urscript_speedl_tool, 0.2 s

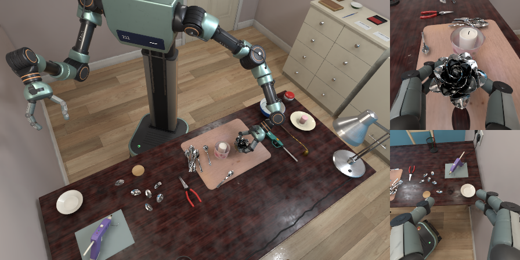R -488 728 564, 37 71 -60, -86 0 -52, 80, tips 0 -49 146, 12 48 147, -12 48 147. L 301 1019 672, -70 62 -35, -39 8 92, 37, tips 0 31 144, 12 -27 147, -12 -20 145. Camera 1830, 5 80 60, 100 -7 0

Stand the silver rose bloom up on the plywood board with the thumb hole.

speedl(in_tool([0.000, 0.000, 0.000, 0.00, 0.00, 0.00]), a=5) # right
rq_move(92) # right
set_thumb([0.000, 0.000, 0.000]) # right
set_index([0.000, 0.000, 0.000]) # right
set_middle([0.000, 0.000, 0.000]) # right
speedl(in_tool([-0.066, 0.069, 0.045, -0.08, 0.00, 0.07]), a=5) # left
rq_move(209) # left
set_thumb([0.000, 0.000, 0.000]) # left
set_index([0.000, 0.000, 0.000]) # left
set_middle([0.000, 0.000, 0.000]) # left
